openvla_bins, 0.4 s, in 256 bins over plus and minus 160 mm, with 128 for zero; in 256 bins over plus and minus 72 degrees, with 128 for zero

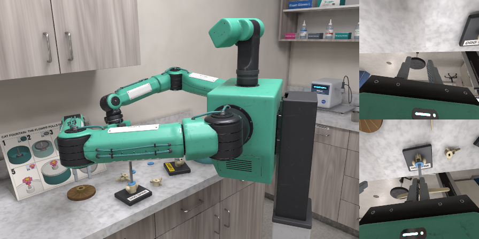R -235 131 1281, 24 97 6, 70 -22 68, 4. L -364 218 1154, 22 96 -15, 90 -14 41, 38. Base. Camera 679, -3 -96 -28

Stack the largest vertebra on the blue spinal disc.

128 136 130 128 128 128 0 128 128 128 128 128 128 87 128 128 128
